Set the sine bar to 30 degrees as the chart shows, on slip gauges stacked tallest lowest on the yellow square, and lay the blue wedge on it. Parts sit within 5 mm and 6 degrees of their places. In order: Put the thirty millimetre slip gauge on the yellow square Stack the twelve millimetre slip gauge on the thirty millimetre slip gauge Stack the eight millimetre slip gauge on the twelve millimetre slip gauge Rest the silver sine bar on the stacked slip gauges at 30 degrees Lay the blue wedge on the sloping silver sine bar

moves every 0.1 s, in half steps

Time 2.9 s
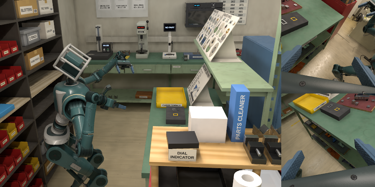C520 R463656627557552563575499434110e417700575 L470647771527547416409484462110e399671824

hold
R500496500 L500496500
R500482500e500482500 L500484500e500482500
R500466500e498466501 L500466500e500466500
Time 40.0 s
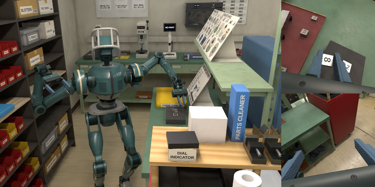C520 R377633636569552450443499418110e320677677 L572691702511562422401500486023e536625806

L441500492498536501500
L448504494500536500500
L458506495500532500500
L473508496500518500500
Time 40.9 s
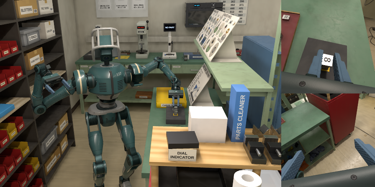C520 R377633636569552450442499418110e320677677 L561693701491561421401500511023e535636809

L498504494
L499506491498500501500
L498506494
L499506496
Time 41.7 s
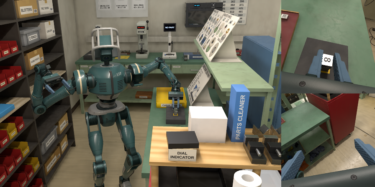C520 R377633636569552450442499418110e320677677 L561695699491561421401500511023e537637808

L500508500
L500500500
hold
hold
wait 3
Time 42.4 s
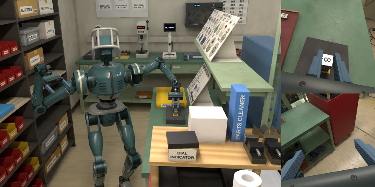C520 R377633636569552450442499418110e320677677 L560696699491561421401500511023e537637808

L500500500500500500521
hold
hold
hold
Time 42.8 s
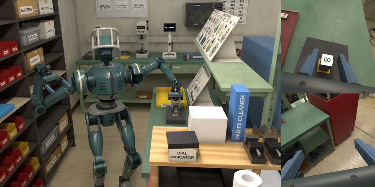C520 R377633636569552450442499418110e320677677 L560696699491561421401500511041e537637808

hold
hold
L504484502500498500510
L511466505
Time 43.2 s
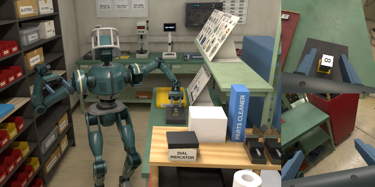C520 R377633636569552450442499418110e320677677 L561694699492561421401500510053e537636808

L531458503507494500500
L555460496512490499500
L578474486514486500500
L593490480514484500500
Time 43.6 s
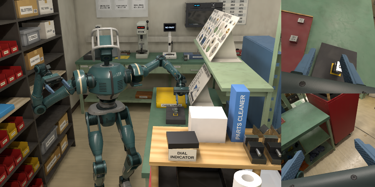C520 R377633636569552450442499418110e320677677 L574687698498567426400499502054e540631805

L600504476514484500500
L600512476514482500500
L599520479516482499500e551510444
L597526480517482500500e550524442
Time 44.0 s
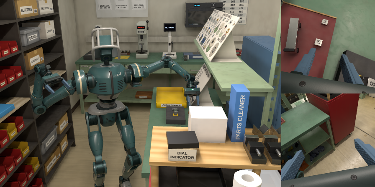C520 R377633636569552450442499418110e320677677 L595690693506575435401500490054e552631793

L597532480516482502500
L594534482516482502500
L585534486516484502500
L573530489516484502500
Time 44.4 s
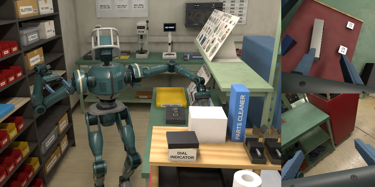C520 R377633636569552450442499418110e320677677 L614697689512582445402499478054e561637780

L556524493513486501500
L538518496510488500500
L519510499
hold
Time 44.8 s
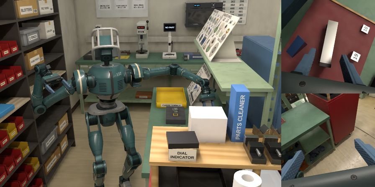C520 R377633636569552450442499418110e320677677 L621700688515586451404500471054e564642772

hold
L500500500
L501502497500498500488
L504514485
L506528474
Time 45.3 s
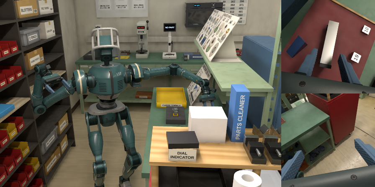C520 R377633636569552450442499418110e320677677 L621701687515586451404500470042e565642771

L509540467
L509544467
L508538473
L507528481
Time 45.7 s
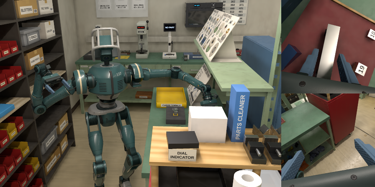C520 R377633636569552450442499418110e320677677 L623710681515586451404500471042e567647764

L505516489
L503510493
L501506497
hold
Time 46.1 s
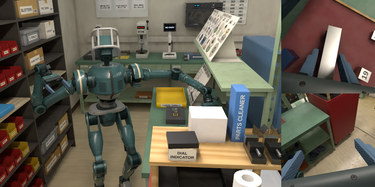C520 R377633636569552450442499418110e320677677 L624712679515586451404500470042e567649762

hold
L500500500500500500460
L502500499500500500460
L502500499500500500461
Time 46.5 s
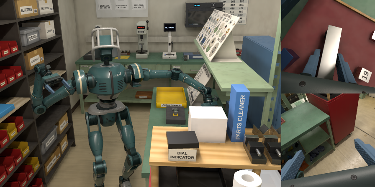C520 R377633636569552450442499418110e320677677 L624713679515586451404500470030e567649762

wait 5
L500500500
hold
hold
L498482501500502500500
L496464501497504499500
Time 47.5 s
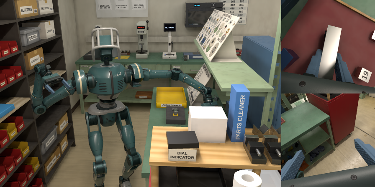C520 R378633636569552450442499418110e320677677 L624712679515586451404500471028e567649762

L486438505488508496500
L468424514482512495500
L444430531482512495500
L423446543481514496500
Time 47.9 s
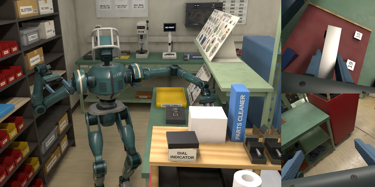C520 R378633636569552450442499418110e320677677 L617699682513580442402500478028e564641773

L408464550482516498500e454448589
L407474551482514498500
L405482552480514499500
L403486553480514499500
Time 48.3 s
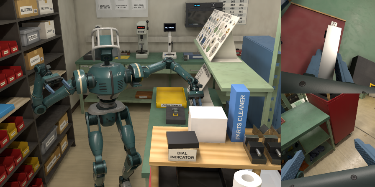C520 R377633636569552450442499418110e321677677 L598694693508571430401500489028e553632791

L403488553480516499500
L403490553482516498500
L403496553481514501500
L405502552481514501500
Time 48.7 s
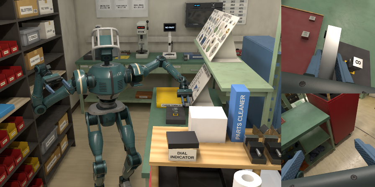C520 R377633636569552450442499418110e321677677 L578692704501561421400500499028e538633807

L417506544481516501500e422558553
L433510533481516501500e434564542
L454512521485512503500e457548522
L471510515491506501500
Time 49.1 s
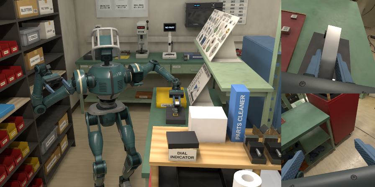C520 R377633636569552450442498418110e320677677 L563695712492550414400500509028e524644816

L486506507496502501500
hold
hold
hold
L500498500
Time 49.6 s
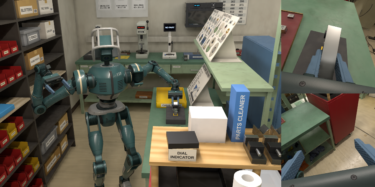C520 R377633636569552450442499418110e320677677 L562696713491549413400500510028e522646817

L500500500498502501500
L502502499
L502504499
L502504499
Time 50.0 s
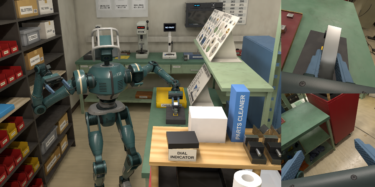C520 R377633636569552450442499418110e320677677 L562697712490548413401499511028e523647816

L500504500
L500504500
L500504500
L500504500
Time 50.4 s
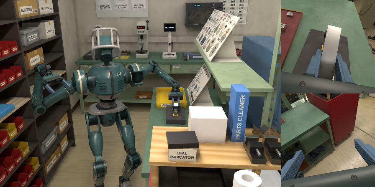C520 R377633636569552450442499418110e320677677 L562698712490548413401499511028e523647816

L498506501
L499506503
L499496503
hold
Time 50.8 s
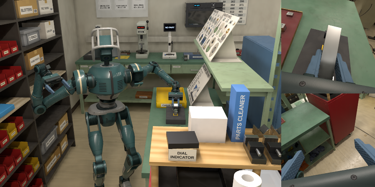C520 R377633636569552450442499418110e320677677 L562699712490548413401500511028e523647816

hold
hold
hold
hold
L499500503500500500520
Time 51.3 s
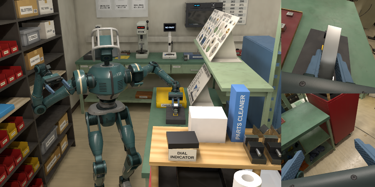C520 R377633636569552450442499418110e320677677 L562699712490548413401500511029e523648816

hold
hold
hold
hold
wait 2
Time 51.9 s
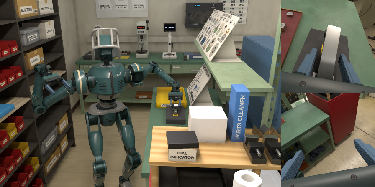C520 R377633636569552450442499418110e320677677 L562699712490548413401500511048e523648816

L500496500
L501482504
L501462509
L502438513
